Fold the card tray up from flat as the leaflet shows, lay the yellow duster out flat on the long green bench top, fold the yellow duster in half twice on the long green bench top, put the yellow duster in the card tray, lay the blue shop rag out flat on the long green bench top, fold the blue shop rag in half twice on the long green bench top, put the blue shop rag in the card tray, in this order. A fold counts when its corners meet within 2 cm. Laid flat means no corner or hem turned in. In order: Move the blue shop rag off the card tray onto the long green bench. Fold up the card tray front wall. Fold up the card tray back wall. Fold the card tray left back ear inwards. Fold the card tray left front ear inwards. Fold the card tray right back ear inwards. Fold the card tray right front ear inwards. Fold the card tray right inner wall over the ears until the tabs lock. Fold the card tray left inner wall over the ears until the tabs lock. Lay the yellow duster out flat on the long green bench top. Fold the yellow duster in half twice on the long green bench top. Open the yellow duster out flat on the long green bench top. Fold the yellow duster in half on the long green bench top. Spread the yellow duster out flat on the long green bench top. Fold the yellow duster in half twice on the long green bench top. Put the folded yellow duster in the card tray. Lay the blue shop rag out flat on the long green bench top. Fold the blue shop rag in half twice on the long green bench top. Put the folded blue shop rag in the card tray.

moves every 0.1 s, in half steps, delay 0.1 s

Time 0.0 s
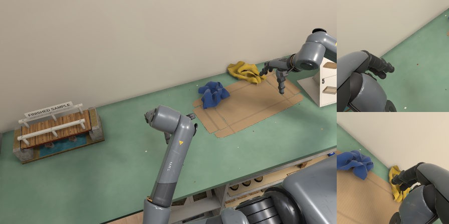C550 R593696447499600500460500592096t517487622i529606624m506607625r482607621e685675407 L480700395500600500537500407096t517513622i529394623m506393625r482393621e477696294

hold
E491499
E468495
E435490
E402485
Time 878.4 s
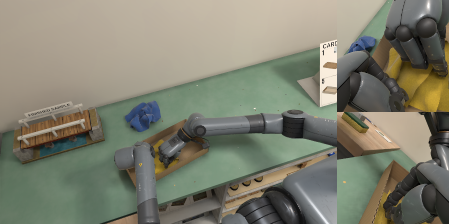C550 R481748386471594482420466451000t515541623i524550625m506545563r486543556e600700395 L460746389500600499477499403000t534455586i523463620m506456575r487460567e481701282

Lt490501495
R500502500 Lt490501496
R500508500 Lt490501495
R500510500 Lt490501496
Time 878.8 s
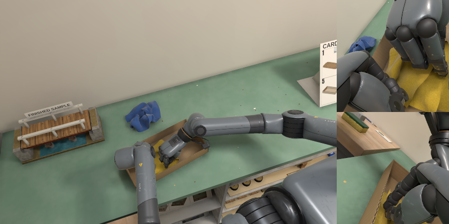C550 R481748386471594482420466451000t515541623i524550625m506545563r486543556e600700395 L460746389500600499477499403000t534455586i523463620m506456575r487460567e481701282

R500508500 Lt490501495
Lt490501496
R500504500 Lt490501495
Lt490501496
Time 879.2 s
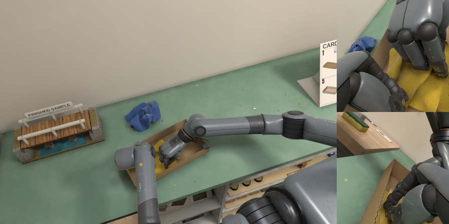C550 R481749386471594482420466451000t515542623i524550625m506545563r486543556e600700394 L460746389500600499477499403000t534455586i523463620m506456575r487460567e481701282

Lt490501495
Lt490501496
Lt490501495
Lt490501496
L497504501t490501495
L496508500t490501496
L493512501t490501495
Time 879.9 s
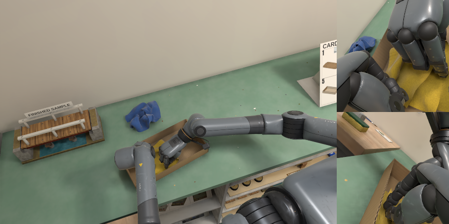C550 R481749386471594482420466451000t515541623i524550625m506545563r486543556e600700395 L460746389500600499477499403000t534455586i523463620m506456575r487460567e481701283

L493514501t490501496
L496512500t490501495
Lt490501496
Lt490501495
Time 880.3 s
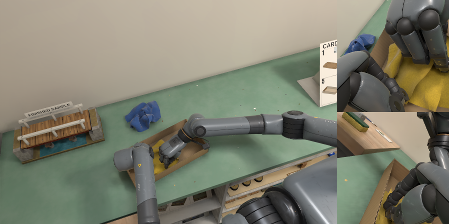C550 R481749386471594482420466451000t515541623i524550625m506545563r486543556e600700395 L458749389500600499477499403000t534455586i523463620m506456575r487460567e482702283

Lt490501496
Lt490501495
L500504500501498498500t490501496
L500506500t490501495
L497508501500500500500t490501496
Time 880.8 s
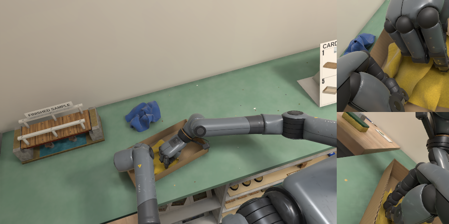C550 R481749386471594482420466451000t515541623i524550625m506545563r486543556e600700395 L458749389501600500478500402000t534455586i523463620m506456575r487460567e482702283

Lt490501495
L500502500t490501496
Lt490501495i501489505
L500502500t490501496i501487505
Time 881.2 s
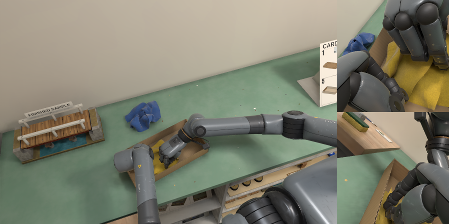C550 R481749386471594482420466451000t515541623i524550625m506545563r486543556e600700395 L458750389500600500478500403000t534455586i523463619m506456575r487460567e482703283

Lt490501495i501486506
Lt490501496i501486506
Lt490501495i501484506
Lt490501496
Lt490502495
Lt490502496i502481507
Lt490502495i502480507
L499502497t490502496i502479508
L498502495t490502494
L497502492t490502496i502478508
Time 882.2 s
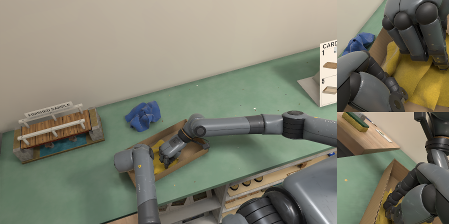C550 R481749386471594482420466451000t515541623i524550625m506545563r486543556e600700395 L458750389500600500478500403000t534453587i523463619m506456575r487460567e482703283

L498502490t490502494i502478507
L498504488t490502496i502477507
L500504489t490502494i502477506
L503504488t490502496i502475506
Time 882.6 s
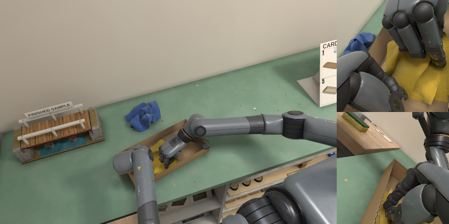C550 R481749386471594482420466451000t515541623i524550625m506545563r486543556e600700395 L458750387500600500478500403000t534453587i523457622m506456575r487460567e482702281

L505504489t490502494i502475506
L505504489t490502496i502477506
L504504486t490502494i502477505
L502508490t496501497
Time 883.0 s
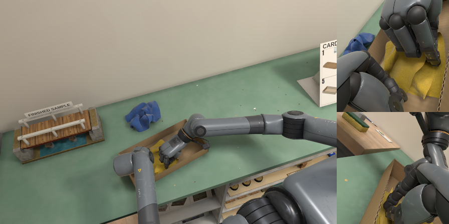C550 R481749386471594482420466451000t515541623i524550625m506545563r486543556e600700395 L459749385500600500478500403000t528455584i524445626m506456575r487460567e483702279

L502508496t499501498i501489501
L503508499t499501499i501494501
Li500497501
Li500500501
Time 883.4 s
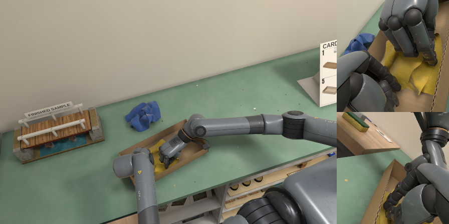C550 R481749386471594482420466451000t515541623i524550625m506545563r486543556e600700395 L459749383500600500478500403000t524455581i525436627m506456575r487460567e483701277

Li500502500
Li500502499
L499500502500500500500i500504499
L500496500i500505499
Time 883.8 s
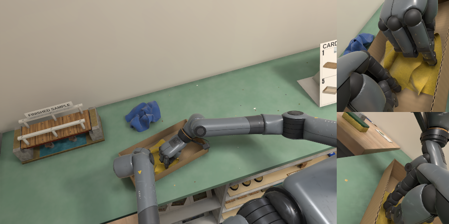C550 R481749386471594482420466451000t515542623i524550625m506545563r486543556e600700395 L459749383500600500478500403000t523456581i525439627m506456575r487460567e483701278

L500490500i499508498
L500480500i499508498
L499476502498500499500
L500478500
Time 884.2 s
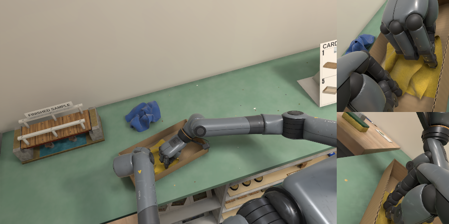C550 R481749386471594482420466451000t515542623i524550625m506545563r486543556e600700395 L459746383500600500478500403000t523456581i524449625m506456575r487460567e483701277

L500482500
L498486499
L497490501i500501500
hold
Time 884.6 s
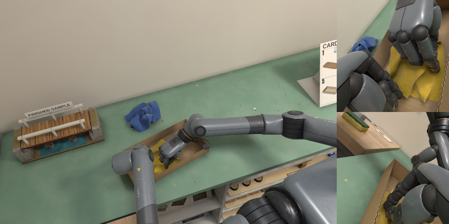C550 R481749386471594482420466451000t515542623i524550625m506545563r486543556e600700395 L459742383500600500478500403000t523456581i524452624m506456575r487460567e482699277

hold
L500502500
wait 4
L500502500
hold
hold
hold
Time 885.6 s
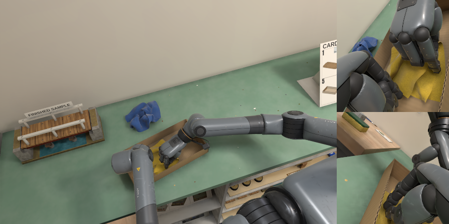C550 R481749386471594482420466451000t515542623i524550625m506545563r486543556e600700395 L459742383501600500478500403000t523456581i524452624m506456575r487460567e482699277

L499500502503508499500
L500502504505514498500
L500502504507522499500
L500504504508526497500
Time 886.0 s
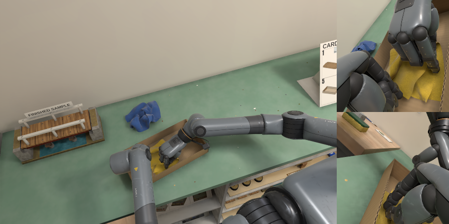C550 R481749386471594482420466451000t515542623i524550625m506545563r486543556e600700395 L459742384501600502471502404000t523456581i524452624m506456575r487460567e482699278

L500502504509530495500
L500504506509530495500
L500504506509530495500
L500504504509528495500
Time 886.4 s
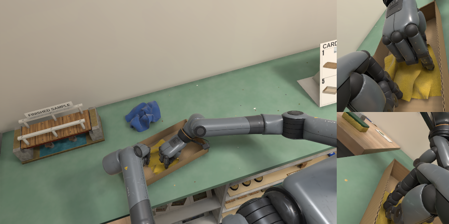C550 R481749386471594482420466451000t515542623i524550625m506545563r486543556e600700395 L459743385505600508451510414000t523456581i524452624m506456575r487460567e482702282

L500504504509528495500
L500504504508530497500
L502506505507530494500
L502508505507528494500
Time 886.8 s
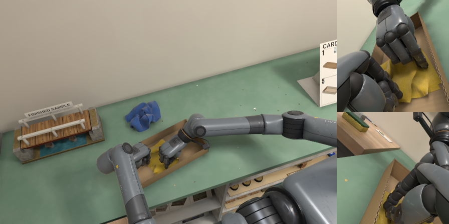C550 R481749386471594482420466451000t515542623i524550625m506545563r486543556e600700395 L460744386511599513433517427000t523456581i524452624m506456575r487460567e481703288

L500510504507526494500
L501510503504524495500
L502508501502520494500
L500506500502514496500
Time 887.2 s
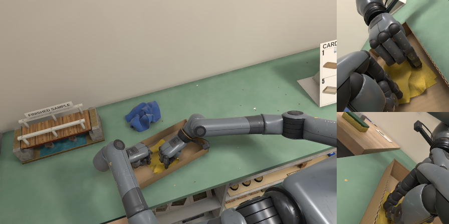C550 R481749386471594482420466451000t515542623i524550625m506545563r486543556e600700395 L460746387518597514422523442000t523456581i524452624m506456575r487460567e480705296

hold
L499500502500502500500
hold
L500502500
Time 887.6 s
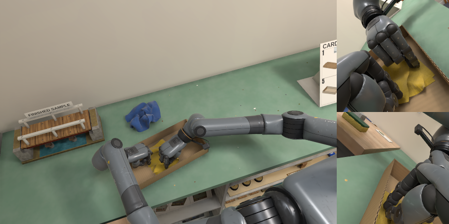C550 R481749386471594482420466451000t515542623i524550625m506545563r486543556e600700395 L460746387520597514419524446000t523456581i524452624m506456575r487460567e480705299

hold
hold
L498504499
L498508499
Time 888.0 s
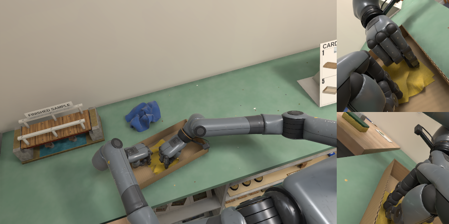C550 R481749386471594482420466451000t515542623i524550625m506545563r486543556e600700395 L460746387520597514419524446000t523456581i524452624m506456575r487460567e480705299

L498510499
L498510499
L498508499
hold
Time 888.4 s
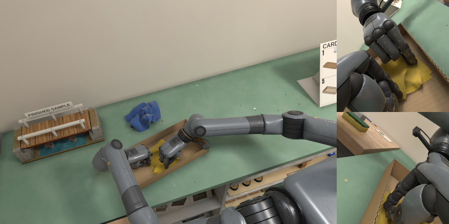C550 R481749386471594482420466451000t515542623i524550625m506545563r486543556e600700395 L460749387520597514419524446000t523456581i524452624m506456575r487460567e481705299

hold
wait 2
L498504499
L498508499
hold
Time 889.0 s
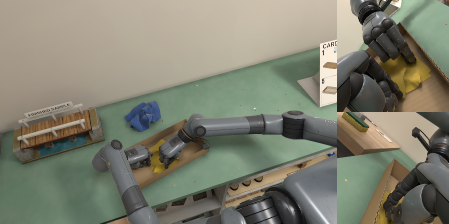C550 R481749386471594482420466451000t515542623i524550625m506545563r486543556e600700395 L460749387520597514419524446000t523456581i524452624m506456575r487460567e481706299

hold
L500504500
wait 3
L499502497
L501502492i500501500
L500502489
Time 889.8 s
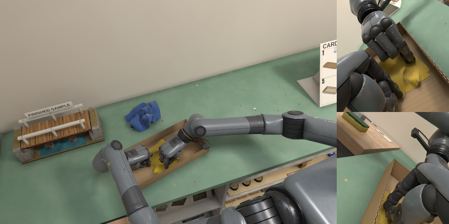C550 R481749386471594482420466451000t515542623i524550625m506545563r486543556e600700395 L460750387520597514419524446000t523456581i524452624m506456575r487460567e481706299

L500502489
L502502490i500501499
L502502490
L503502488i500501500
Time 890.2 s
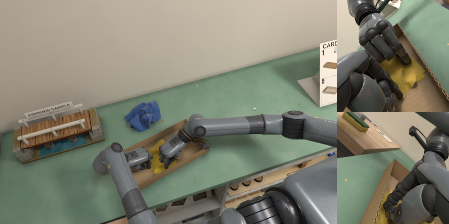C550 R481749386471594482420466451000t515542623i524550625m506545563r486543556e600700395 L460750384519597514419524446000t523456581i523454623m506456575r487460567e481706297

L503502488
L505502489
L504502491
L502502494
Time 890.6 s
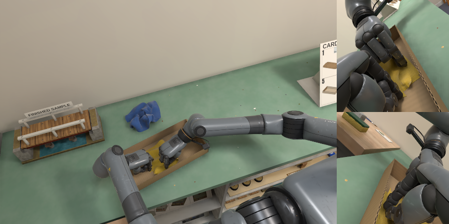C550 R481749386471594482420466451000t515542623i524550625m506545563r486543556e600700395 L461750382519597514419524446000t523456581i523453624m506456575r487460567e481706294

hold
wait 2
L501502498
L502502494
L504502491
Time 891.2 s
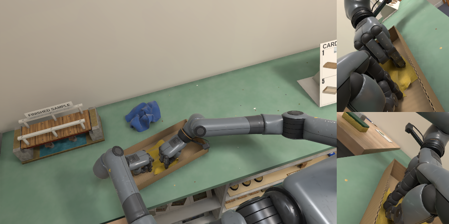C550 R481749386471594482420466451000t515542623i524550625m506545563r486543556e600700395 L461750381520597514419524446000t523456581i523453624m506456575r487460567e482706293

L506500490
L506502490
L506502492
L506502492
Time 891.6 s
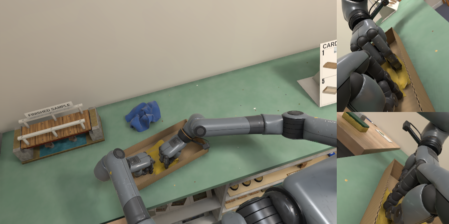C550 R481749386471594482420466451000t515542623i524550625m506545563r486543556e600700395 L463750379519597514419524446000t523456581i523453624m506456575r487460567e482706290

L506502490
L508502490
L508502492
L508502492
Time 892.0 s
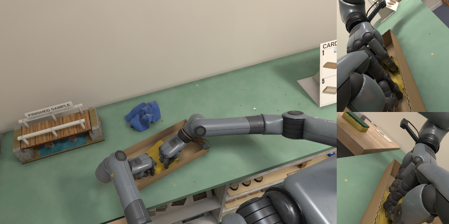C550 R481749386471594482420466451000t515542623i524550625m506545563r486543556e600700395 L464750377519597514419524446000t523456581i523453624m506456575r487460567e483706288

L508502490
L506502492i500499500
Li500499500
Li500501500
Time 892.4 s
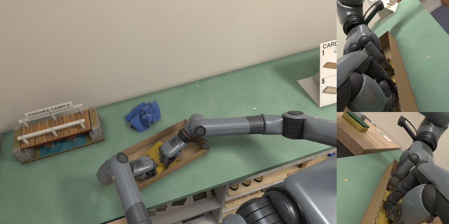C550 R481749386471594482420466451000t515542623i524550625m506545563r486543556e600700395 L466750375520597514419524446000t523456581i523453624m506456575r487460567e483706285

L499502502
hold
Li500500499
hold
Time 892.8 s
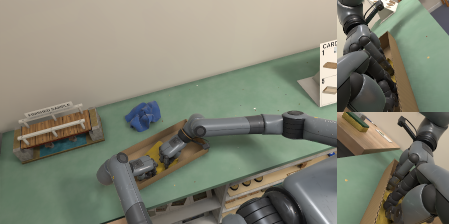C550 R481749386471594482420466451000t515542623i524550625m506545563r486543556e600700395 L466750375520597514419524446000t523456581i523454624m506456575r487460567e483706285

R500498500 L497496501
R500488500e502490510 L497488501
R504474506501500498500e506476522 L495476502i500499501
R511462515502502496500 L491468505499500502500i500498502
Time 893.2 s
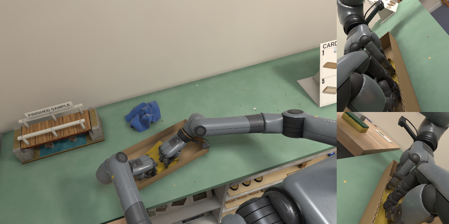C550 R481747386471594482420466451000t515541623i524550625m506545563r486543556e600699395 L465748375520597514419524446000t523456581i523453623m506456575r487460567e483706285

R517460522502504496500 L489464511
R520466530502504494500e519476527 L488464514499500502500i500501500
R523472533503504493500 L485468515498500504500
R523472533503504493500 L484472517497500503500
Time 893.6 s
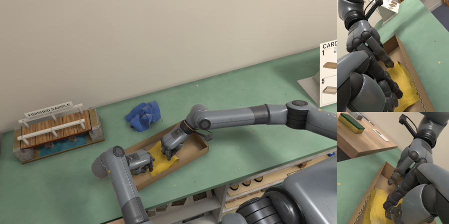C550 R485740391474595485417470453000t515541623i524550625m506545563r486543556e604694401 L463741378518597513419522446000t523456581i524452624m506456575r487460567e481704287

R525474534503506493500 L483474521
R526480537503506493500 L481478525
R524486540503506493500 L478484528499500502500
R524490542505508493500 L477490529
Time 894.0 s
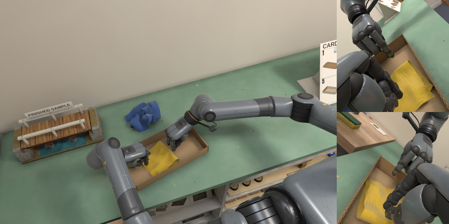C550 R490735399479597488414475455000t515541623i524550625m506545563r486543556e608690406 L458736382517598512419521446000t523456581i524452624m506456575r487460567e479701293

R523492540503508493500 L480492528
R522492535503506493500 L482494527
R517494531502506494500 L484494522
R512496522502504496500 L489496517
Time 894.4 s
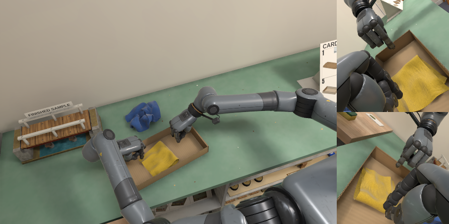C550 R495733408483598492410481460000t515541623i524550624m506545563r486543556e612688409 L454734388517598512419520446000t523456581i524452624m506456575r487460567e477699302

R507496514 L494496510
R504498506501502498500
hold
L500500500
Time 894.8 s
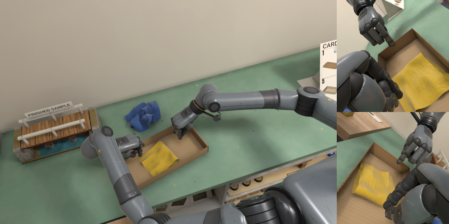C550 R496733410484599493409483461000t515541623i524550625m506545563r486543556e613687410 L453734390517598511419520446000t523456581i524452624m506456575r487460567e477699305

hold
hold
R494504489500498500500
R488508476500494500500
R483512463500492500500
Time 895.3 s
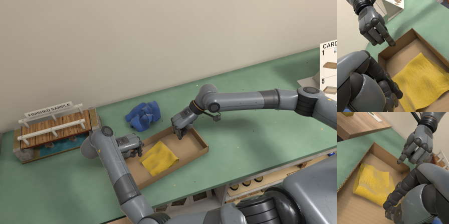C550 R496733409485599492410483461000t515541623i524550624m506545563r486543556e613687410 L453734390516598512419520446000t523456581i524452624m506456575r487460567e477699305

R479516457500492500500
R476520453502492501500
R478520454501492503500
R482522460499492502500
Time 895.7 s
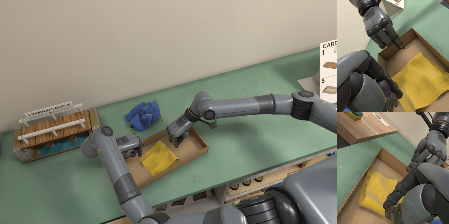C550 R491736401485599492412483455000t515541623i524550624m506545563r486543556e608689407 L453734390516598512419520446000t523456581i524452624m506456575r487460567e477699305

R486528470500494500500
R492528484
R498524495
hold
